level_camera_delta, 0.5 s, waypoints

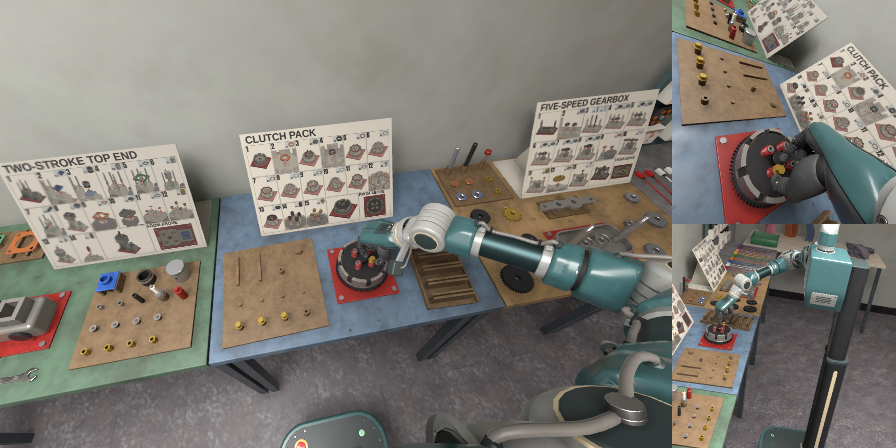R 88 626 365, 1 100 1, -81 1 58, 10, tips 15 29 125, 15 64 126, 6 44 69, -10 41 63, -22 40 56. Base. Head -11 53. Camera 1529, 0 80 60, 100 0 0

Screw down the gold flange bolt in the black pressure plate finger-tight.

R501500501499411500499t499499500i500500500m500499506r500499503l501500503 B500500500
